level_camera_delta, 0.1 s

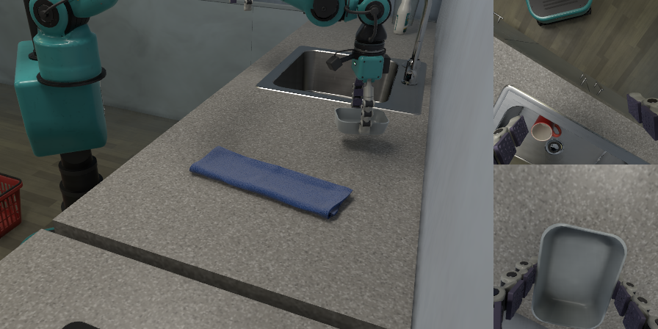R 284 426 930, 6 100 0, 1 0 100, 83. L -14 285 1484, 0 100 0, -39 0 92, 116. Camera 1405, 2 52 86, 100 -3 0

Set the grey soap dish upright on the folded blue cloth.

R459479467500506500497 L499499500
